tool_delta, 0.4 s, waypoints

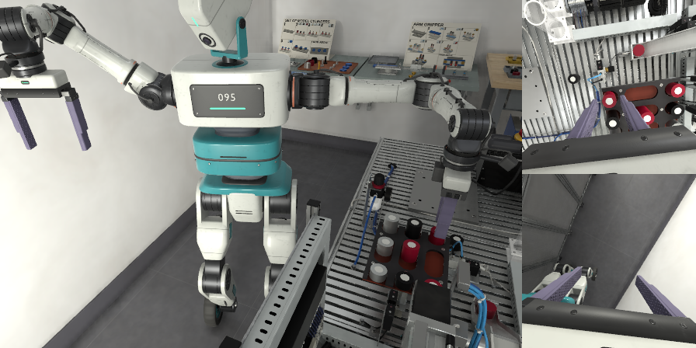R -488 353 742, 0 100 0, -99 0 12, 128. L 406 563 657, 0 100 0, -43 0 -90, 53. Base. Camera 716, -2 52 85, 100 4 0

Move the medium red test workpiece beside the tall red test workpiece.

R500500500 L501501527500500500472 B500500500
